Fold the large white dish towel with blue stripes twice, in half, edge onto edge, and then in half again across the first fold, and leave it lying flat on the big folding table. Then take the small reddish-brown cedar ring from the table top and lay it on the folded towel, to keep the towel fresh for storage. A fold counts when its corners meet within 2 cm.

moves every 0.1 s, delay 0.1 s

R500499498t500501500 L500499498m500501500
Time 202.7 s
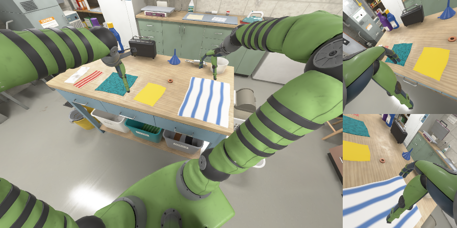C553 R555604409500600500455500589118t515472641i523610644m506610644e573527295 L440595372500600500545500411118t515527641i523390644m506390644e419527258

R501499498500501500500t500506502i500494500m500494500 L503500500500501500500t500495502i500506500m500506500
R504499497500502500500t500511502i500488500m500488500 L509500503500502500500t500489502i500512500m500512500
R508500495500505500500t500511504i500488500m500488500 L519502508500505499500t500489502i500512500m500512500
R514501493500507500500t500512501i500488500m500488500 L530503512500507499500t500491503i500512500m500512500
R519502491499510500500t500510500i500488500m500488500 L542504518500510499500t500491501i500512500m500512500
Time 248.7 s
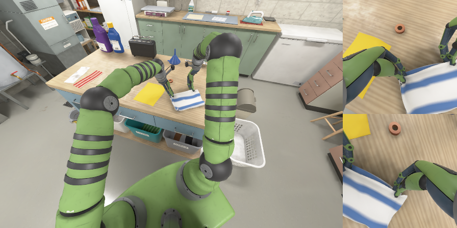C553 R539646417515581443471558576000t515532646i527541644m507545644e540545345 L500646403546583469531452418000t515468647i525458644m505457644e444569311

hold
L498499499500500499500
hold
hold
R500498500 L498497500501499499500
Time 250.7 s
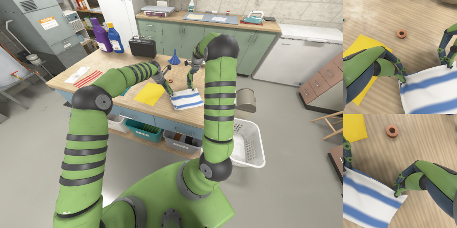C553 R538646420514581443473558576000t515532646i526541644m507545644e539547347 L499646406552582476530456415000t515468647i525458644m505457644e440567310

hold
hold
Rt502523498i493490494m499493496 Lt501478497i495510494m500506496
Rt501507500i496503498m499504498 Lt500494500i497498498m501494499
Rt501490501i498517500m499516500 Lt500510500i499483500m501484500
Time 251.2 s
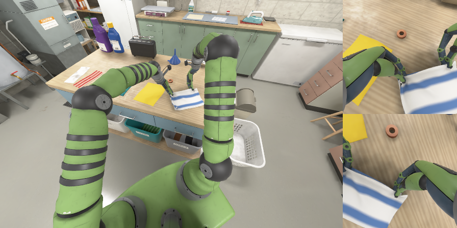C553 R538646420513581443473559576000t514533646i525544644m506547644e539547347 L499646406553582476530456415000t515467646i525456644m505455643e440567310

Rt501484500i499521500m500516499 Lt500516500i500482500m501487499
Rt501481500i499520500m500515500 Lt500519500i499481500m500484501
Rt500491500i499510500m500507500 Lt500509500i499491501m500491501
Ri499502500m500502500 Li499497500
Lm500499500
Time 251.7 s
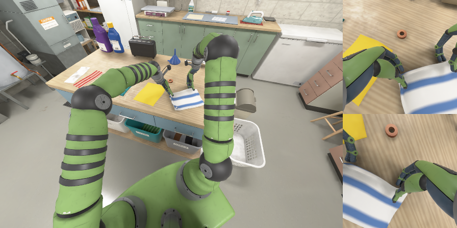C553 R539646420514581443473559576034t515517647i523566644m506565644e539547347 L499646406553582476530456415034t515483647i523435644m506435644e440567310

hold
hold
R499498500 L499498500500500499500
R498496502 L498496502501500499500
R498493504501500500500 L497493504502499499500
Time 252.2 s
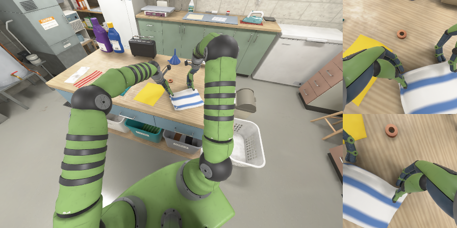C553 R538646421514581443473559576033t515517647i523565644m506565644e539548347 L498646407553581476530456415033t515483647i523435644m506436644e439567310

R497489505502500501500 L497490505503499500500
R498486503506500502500 L498486504503501504500
R499484500511500504500 L501484502503503510500
R501483495515500505500 L503484499503505515500
R502482493518500506500 L506484495503506518500
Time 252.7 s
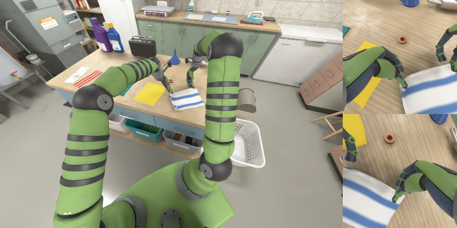C553 R538642423511586450471551581033t515517647i523565644m506565644e541545344 L498641409547586479531461413033t515483647i523435644m506436644e441566309

R503485489519500506500 L506487491504506519500
R505490484519500506500 L508490486507505519500
R506496480518500506500 L508497482509504518500
R506501478517500506500 L509502479511503517500
R505509481516500506500 L507510482511502513500
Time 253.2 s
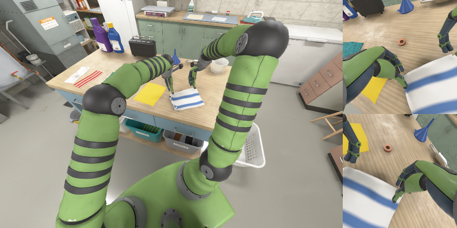C553 R539638419502597477468523592033t515517647i523565644m506565644e553534327 L499638404519597485533479408033t515483647i523435644m506436644e454561304

R503516486513500505500 L505516487510501509500
R502520491510500503500 L501520493508500506500
R501521495506500502500 L500521496505500503500
R501517497 L500518497
R500512499 L500513498
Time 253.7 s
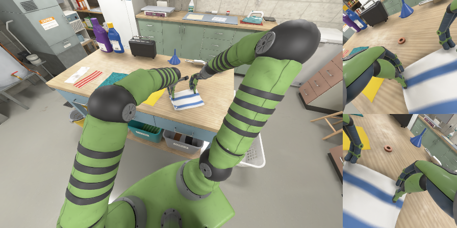C553 R540647415496600494467505594033t515517647i523565644m506565644e563532321 L500647401507600497533495406033t515483647i523435644m506436644e464555297

R499507499 L500507499501500500500
hold
R499500498
hold
hold
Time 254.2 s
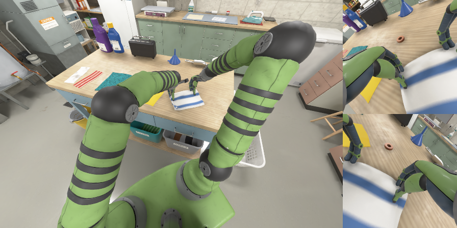C553 R540649415496600494467505594033t515517647i523565644m506565644e563533322 L500649401507600498533496406033t515483647i523435644m506436644e465556297

Rt500499500i500501500m500501500 Lt500501500i500499501m500498500
R500496499t500493499i500507500m500507500 L500496499t500507499i500492500m500492500
R499491499t500488499i500512500m500512500 L500492498t500512499i500485500m500485500
R499483499t500485498i500515500m500515500 L498483498t500515498i500479499m500479499e492496499
R497475500 L495475498500501500500i500486500m500489500
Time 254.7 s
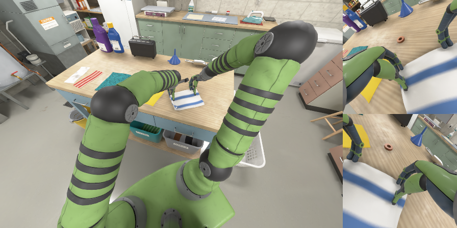C553 R540647415496600494467505594055t515506646i523576644m506576644e563532320 L500647401507600498533495406058t515494646i523421644m506421644e464555296

R492469504 L487465498500502500500i500496500m500497500
R485467509 L477460497500503501500i500503500
R476470516501500499500 L462457495501505501500m500502500
R469474521 L449458494501506501500i500502500
R463478525501500498500e470501516 L440459492501507502500
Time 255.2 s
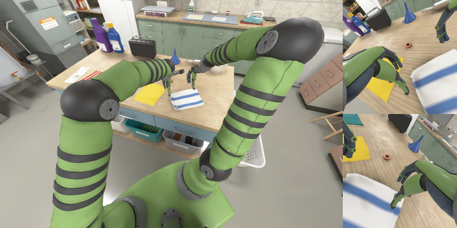C553 R533634421496600494467504594065t515501645i523581644m506581644e559531319 L488630400506600498528497404066t515499645i523418643m506418644e452546291

R460482528 L435461492501508502500
R458488529501500498500 L432464492501509502500
R457494530 L429468492501509502500
R456501531502500498500 L428472491501509502500
R456506531 L427476491501509502500
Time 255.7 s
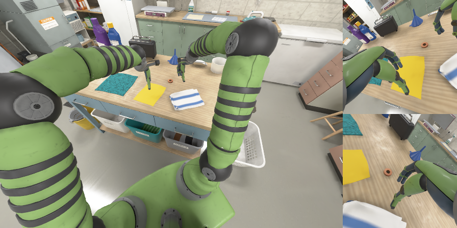C553 R514630435499600495467505594065t515501645i523581644m506581644e543534329 L457615397503600500515499401065t515499645i523419644m506418644e430538282

R459509528 L432480492500509502500
R464509525501500499500 L441484493500508502500
R473507518 L456488494500506501500
R481504512 L470491495
R491501505502500500500 L484495497500502500500
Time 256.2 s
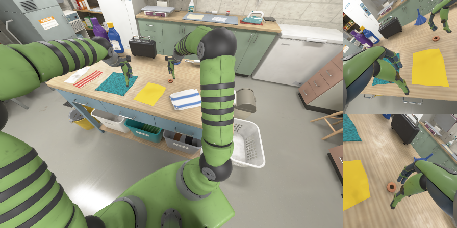C553 R500633445501600496467504594065t515501645i523581644m506581644e531541338 L433608394500600500504500400065t515499645i523419644m506418644e415537275

L494497498
hold
R500499499
hold
hold
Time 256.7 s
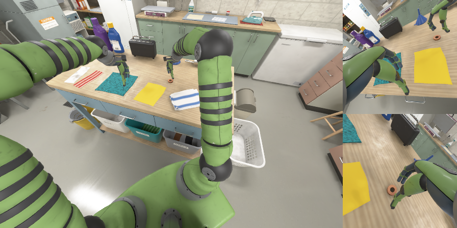C553 R499634446501600497467503594065t515501645i523581644m506581644e530541339 L431607394500600500503500400065t515499645i523419644m506418644e414537275

hold
hold
L501499499
R501498499
hold
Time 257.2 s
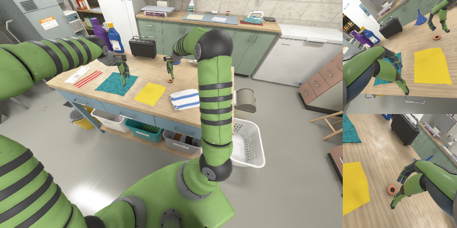C553 R499634446501600497467503594065t515501645i523581644m506581644e530541339 L431607394500600500503500400065t515499645i523419644m506418644e414537275

hold
hold
Rt501510501i500511500m500511500
Rt502515501
Rt502515501
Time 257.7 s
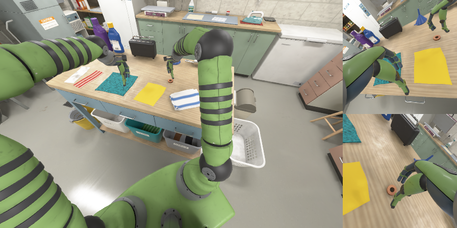C553 R499634446501600497467503594065t516510646i523589644m506589644e530541339 L431607394500600500503500400065t515499645i523419644m506418644e414537275

hold
Rt500502500
hold
hold
hold
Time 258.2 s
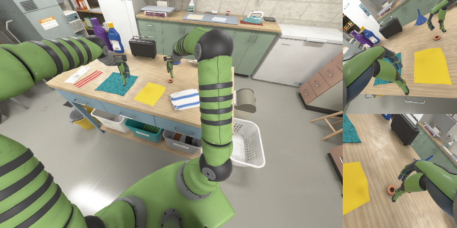C553 R499634446501600497467503594059t517518647i523592644m506592644e530541339 L431607394500600500503500400065t515499645i523419644m506418644e414537275

hold
hold
hold
R499499498
hold
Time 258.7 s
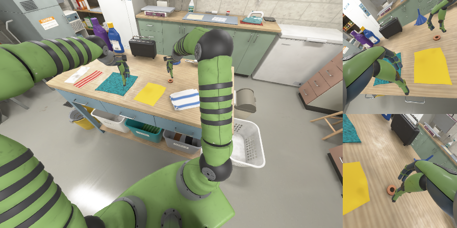C553 R499634446501600497467503594059t517518647i523592644m506592644e530541339 L431607394500600500503500400065t515499645i523419644m506418644e414537275

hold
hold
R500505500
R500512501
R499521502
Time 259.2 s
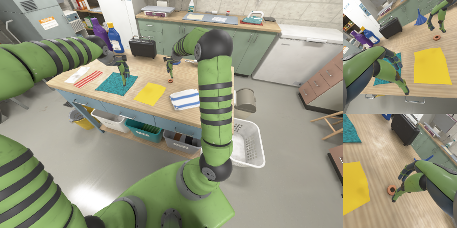C553 R499636446501600497467503594059t517518647i523592644m506592644e530542340 L431607394500600500503500400065t515499645i523419644m506418644e414537275

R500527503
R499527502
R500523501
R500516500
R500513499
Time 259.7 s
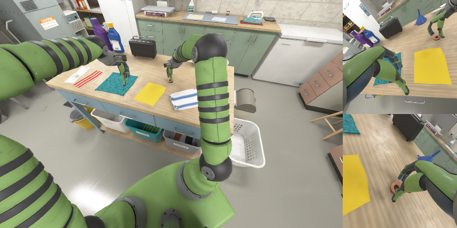C553 R499647448501600497467503594059t517518647i523592644m506592644e529546344 L431607394500600500503500400065t515499645i523419644m506418644e414537275

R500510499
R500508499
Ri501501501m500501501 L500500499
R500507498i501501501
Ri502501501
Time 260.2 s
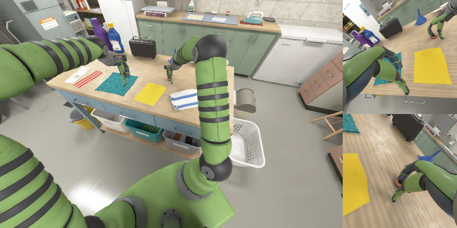C553 R499648449500600499467501594057t517518647i523590643m506590643e529546345 L431608395500600500503500400065t515499645i523419644m506418644e414537276

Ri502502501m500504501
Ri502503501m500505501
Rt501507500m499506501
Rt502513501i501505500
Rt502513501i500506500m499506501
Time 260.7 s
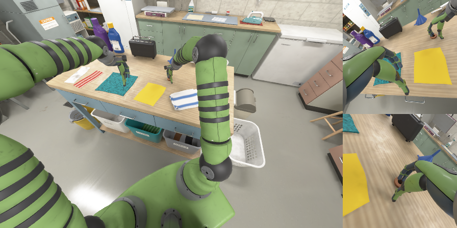C553 R499648449500600500467500595053t518524647i524590644m506592643e529546345 L431608395500600500503500400065t515499645i523419644m506418644e414537276

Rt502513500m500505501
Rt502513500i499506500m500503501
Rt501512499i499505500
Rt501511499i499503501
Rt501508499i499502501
